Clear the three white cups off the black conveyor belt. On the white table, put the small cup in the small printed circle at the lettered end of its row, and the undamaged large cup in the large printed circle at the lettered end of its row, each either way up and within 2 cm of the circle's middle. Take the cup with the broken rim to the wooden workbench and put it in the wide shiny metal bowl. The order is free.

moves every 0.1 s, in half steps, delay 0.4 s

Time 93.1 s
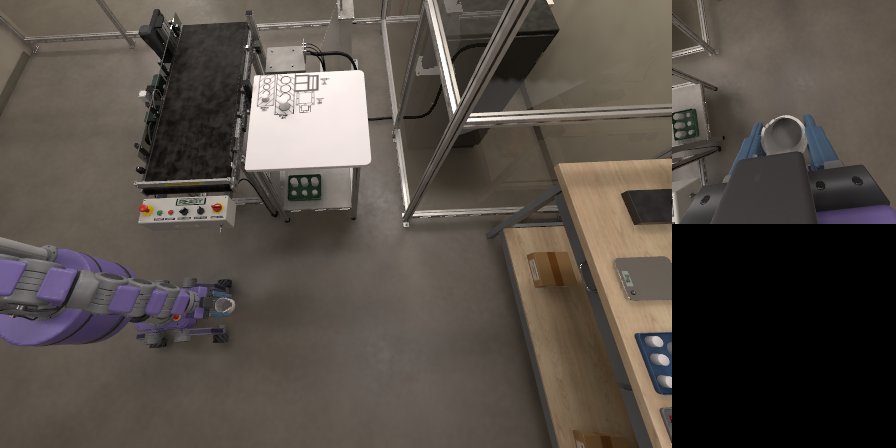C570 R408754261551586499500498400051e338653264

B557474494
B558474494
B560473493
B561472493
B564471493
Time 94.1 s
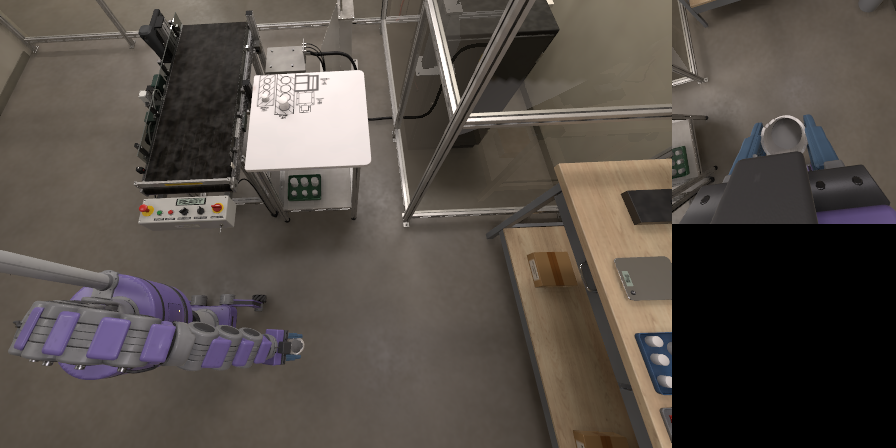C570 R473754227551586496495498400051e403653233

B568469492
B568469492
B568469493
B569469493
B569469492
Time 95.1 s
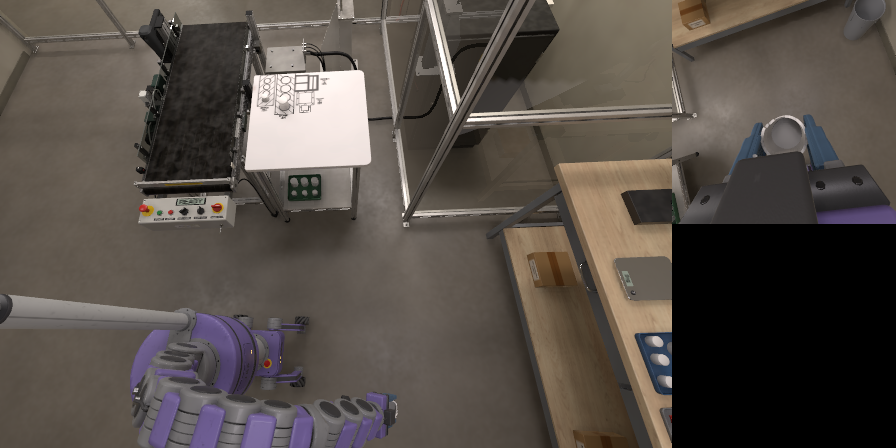C570 R551754181550586493489498401051e478653194

B565471493
B565471493
B563471493
B561472494
B560473494
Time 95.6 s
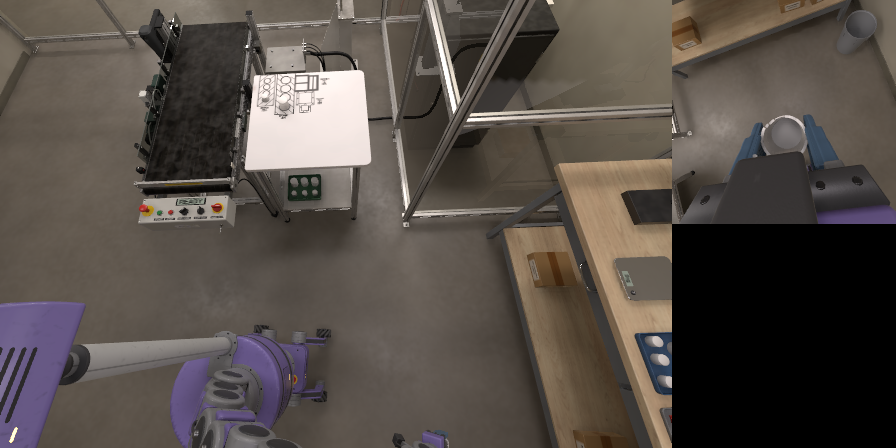C570 R582754160550586492487498401051e513653173

B559473494
B557474494
B554475494
B552476494
B552477494
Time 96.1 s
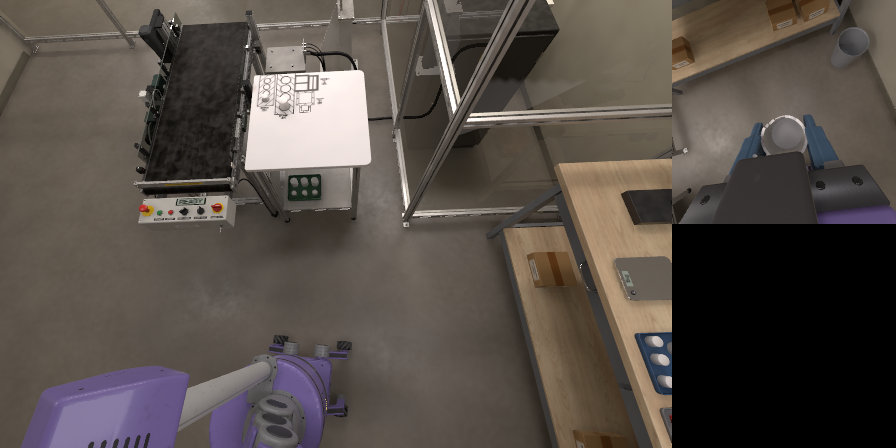C570 R614754139550586491484498401051e546653153

B549479494
B546479495
B543480496
B541481496
B539483495
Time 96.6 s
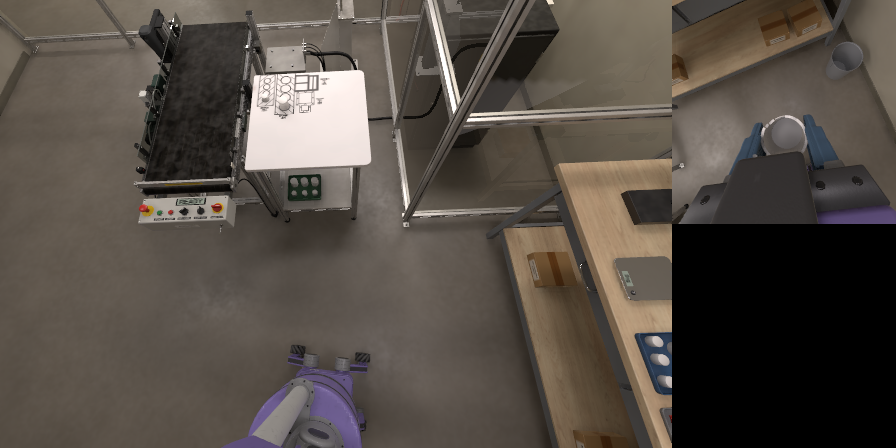C570 R643754117549586489482498402051e573653135

B536484496
B534485497
B530486497
B527488497
B524489497
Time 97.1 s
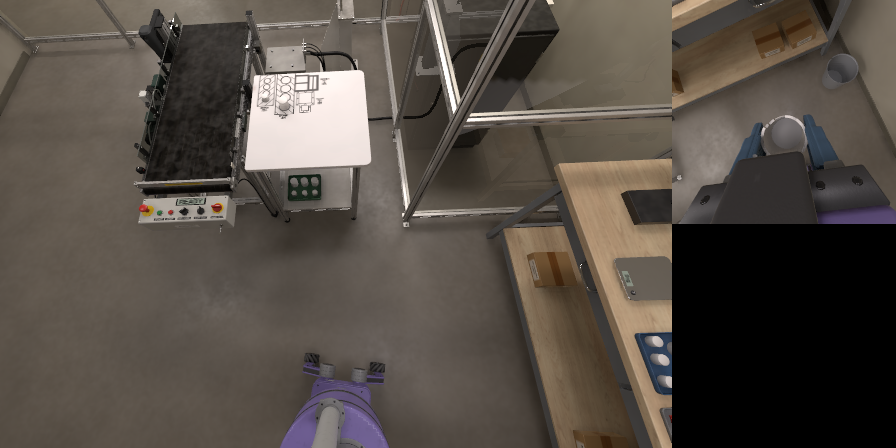C570 R661754104549586489480498402051e593653121

B522490497
B519492498
B516493498
B512494499
B509496499
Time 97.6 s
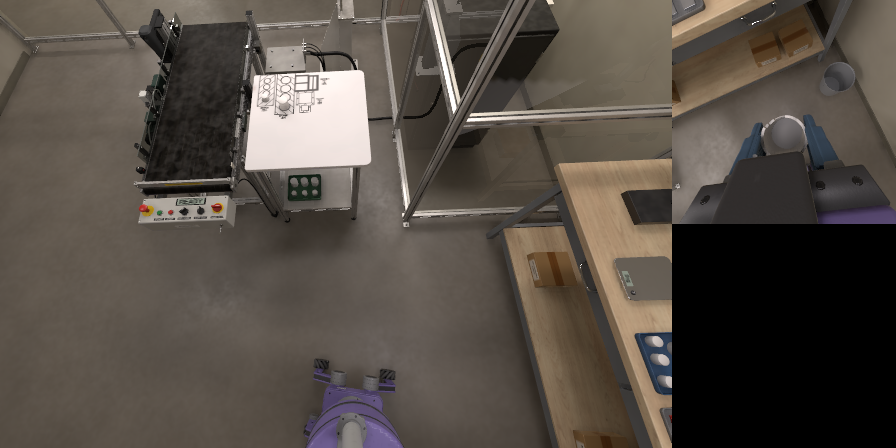C570 R674754093549586488479498402051e607653112

B506497499
B504499500
hold
hold
hold
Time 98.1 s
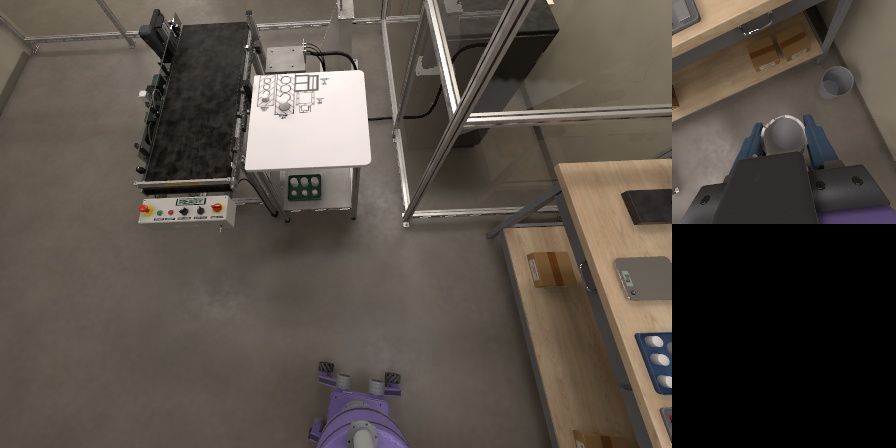C570 R680754089549586488479499402051e612653107

hold
hold
B502500500
B507499501
B513498501
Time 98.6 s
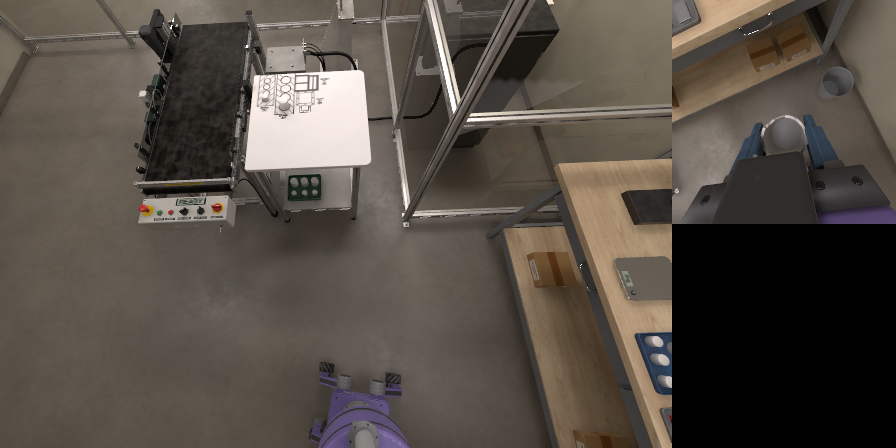C570 R681754089549586488479498402051e613653107

B519498502
B526497502
B532496503
B538496504
B544495504
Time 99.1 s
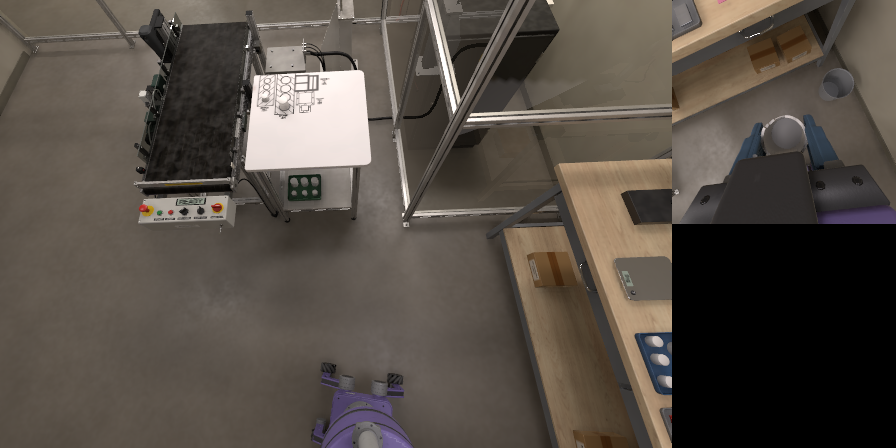C570 R687754088549586488479498402051e618654106

B549495504
B553494505
B556493506
B562493506
B564493506
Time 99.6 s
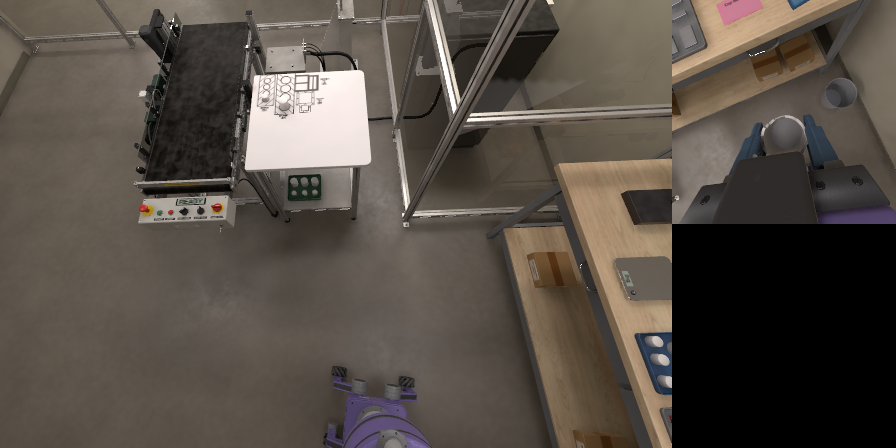C570 R708754085550586489480498402051e640654102

B567493506
B569492506
B570492506
B571492507
B572492507
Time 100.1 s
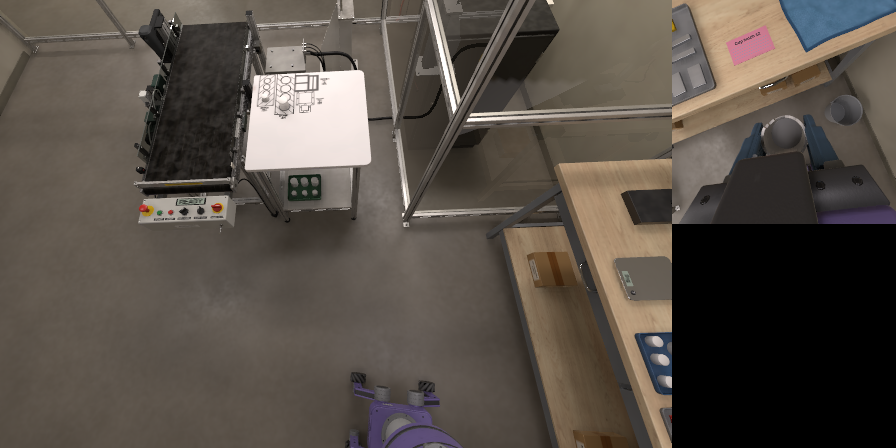C570 R746754081550586490483498401051e674653097

B572492507
B571492506
B569492506
B567493506
B564493506
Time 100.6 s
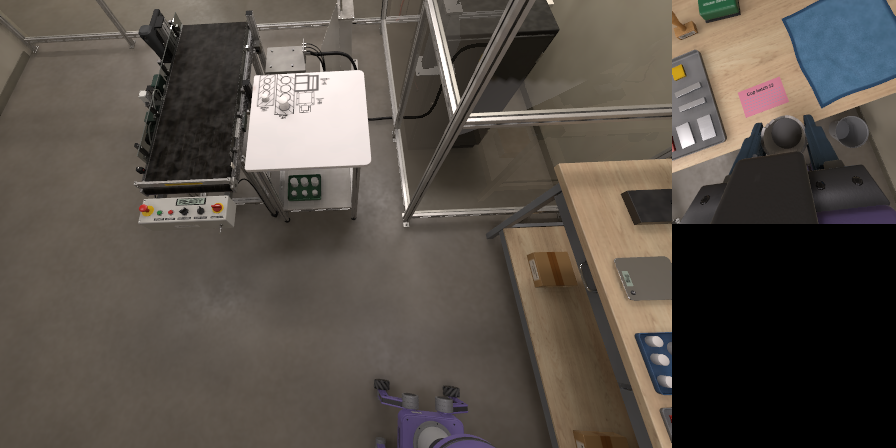C570 R782754077550586491485498401051e713653091

B561493506
B556493506
B552494505
B547495504
B542495504
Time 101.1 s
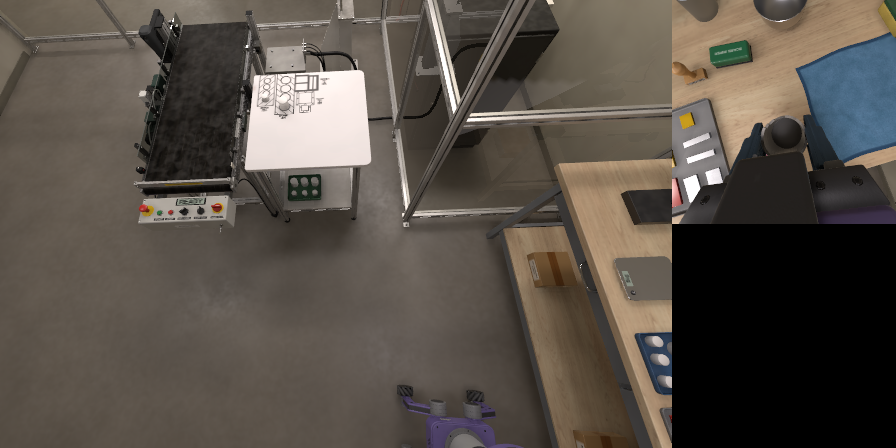C570 R821754074550586492488498401051e749653087

B537496504
B531497503
B524497502
B518497501
B512498501
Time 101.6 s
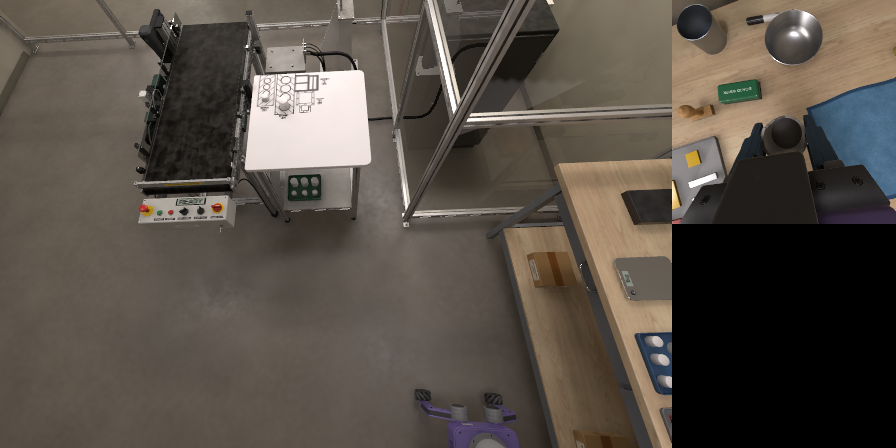C570 R843754073550586493489498401051e774653084

hold
hold
hold
hold
hold
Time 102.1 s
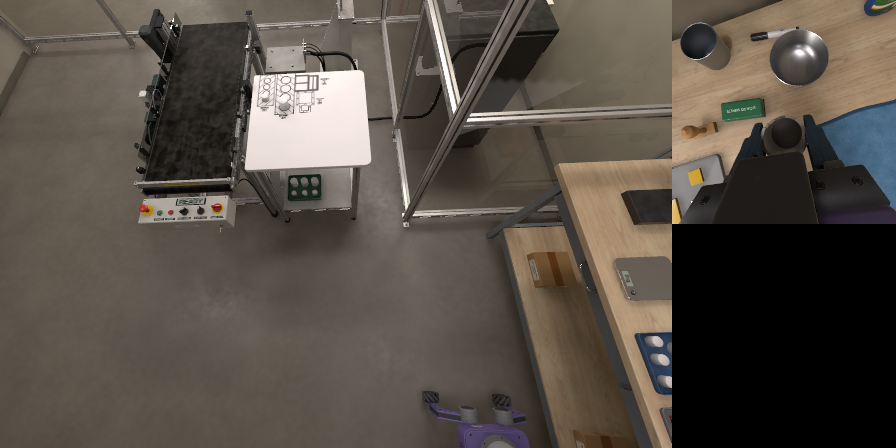C570 R852754072550586493490498401051e783653083

hold
R510498496
R523498489
R538500481
R548504477
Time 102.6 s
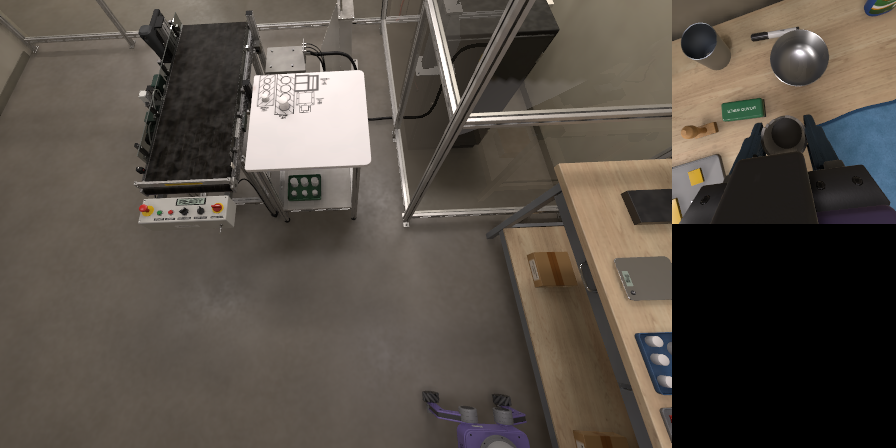C570 R852754072550586493490498401051e783653083

R551512474
R556512474500502497500
R552518473
R554522474
R552524476
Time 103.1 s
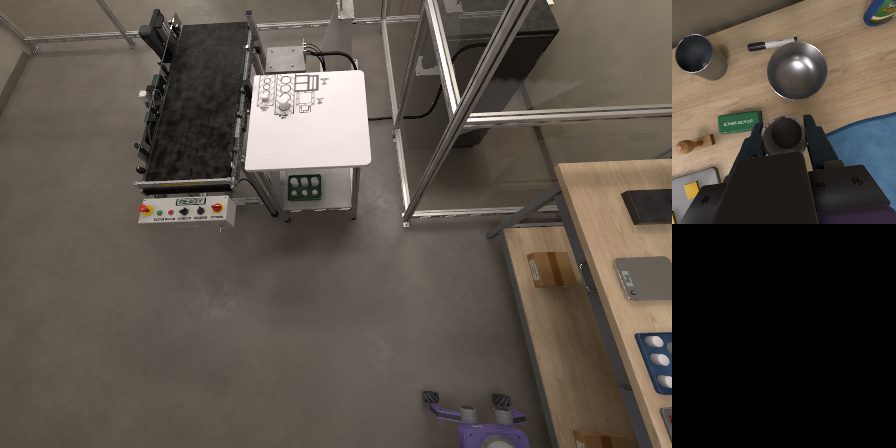C570 R865756067550587493489498401051e790659081

R548532477501502499500
R545534480
R542540483
R537544483
R530550487
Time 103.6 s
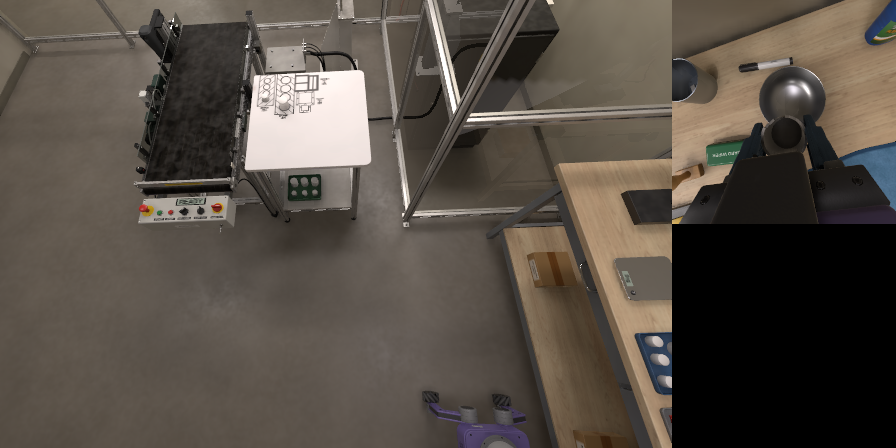C570 R878763061549587493488498401051e800672075

R520550491
R513548493
R508536494
R501526496
R499512499
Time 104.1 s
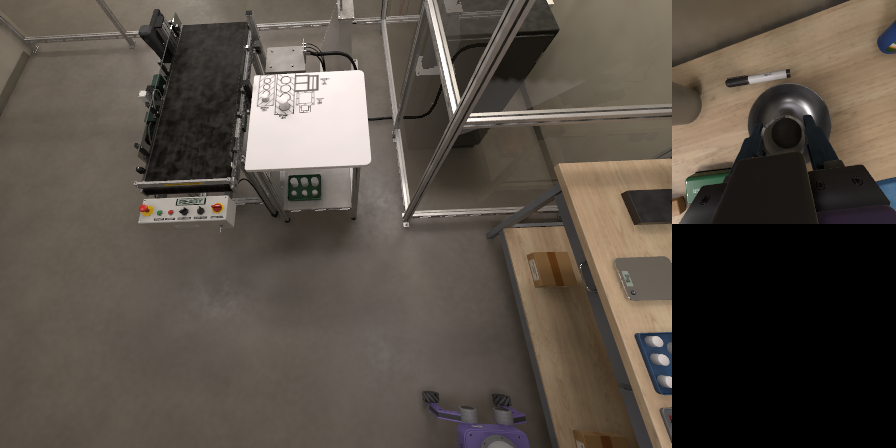C570 R889777057550586493488499401051e808689069

hold
hold
hold
R499498501
R499500501
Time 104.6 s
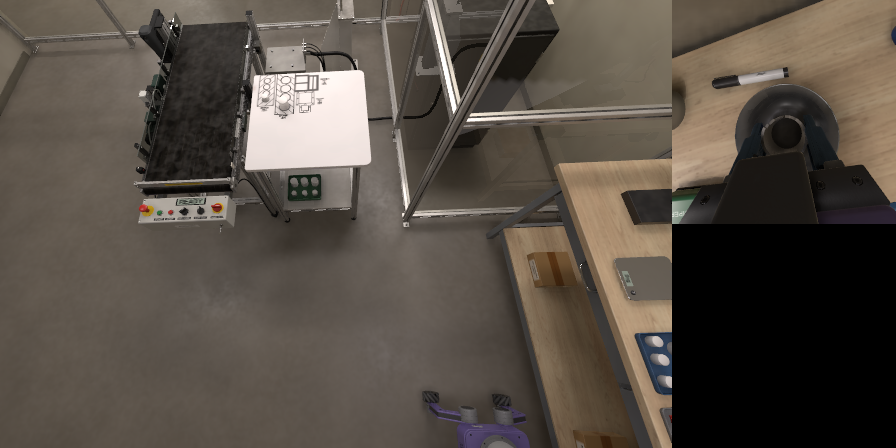C570 R890783056550586493488499401051e809695068

R499502501
R499504501
R499504501
R497504500
R497504500
R497506500
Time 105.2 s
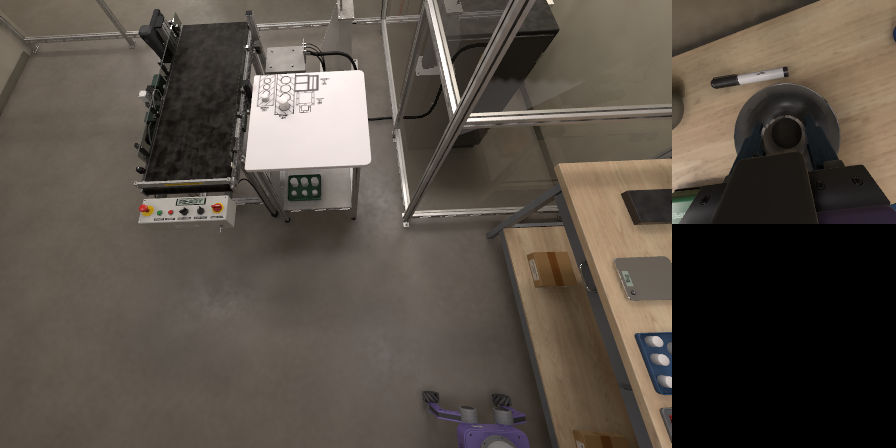C570 R890784056550586493488499401051e809696068

R499506501
R499506501
R499506501
R497506500
R497506500
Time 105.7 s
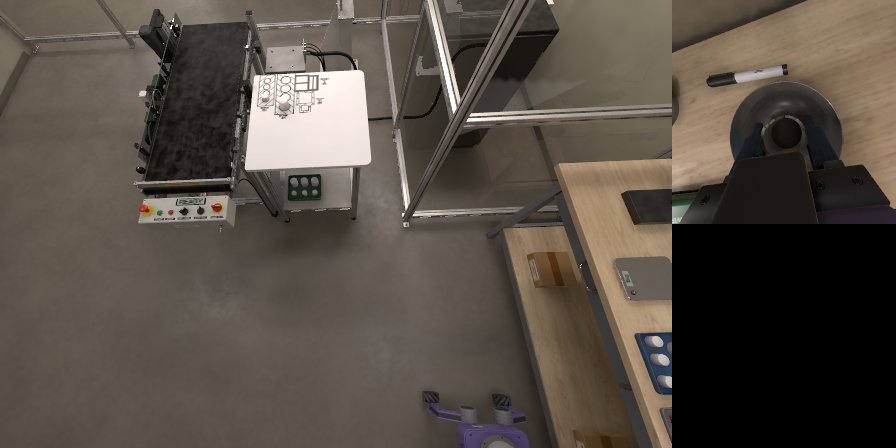C570 R890786056550586493488499401051e810698068

R497506500
R499506501
R499504501
R499496501
hold
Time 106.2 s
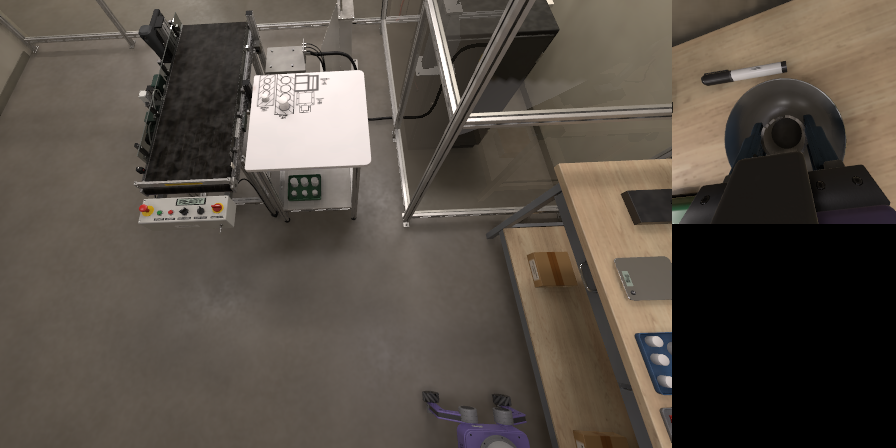C570 R890789055550586493488499401051e810700067

hold
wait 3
R499496501500500500517
hold
hold
hold
